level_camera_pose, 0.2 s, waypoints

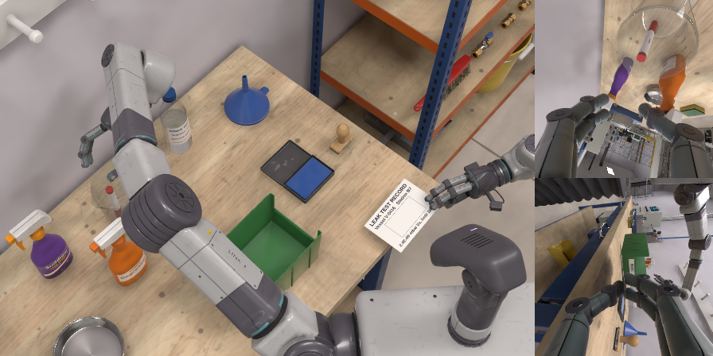R 342 1572 829, -91 14 -38, -13 -99 -6, 0, tips 0 -6 144, 12 6 146, -12 6 146. L -374 1389 823, -53 69 -50, 84 31 -45, 40, tips 0 29 146, 12 -28 147, -12 -28 147. Camera 2529, -2 87 50, 100 2 0
R585893457409514462487401494000t500500500i500500500m500500500 L406847456447569450584531455040t500500500i500500500m500500500

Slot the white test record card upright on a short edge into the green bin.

R585889457409514462487401495000t500523486i500481490m500481490
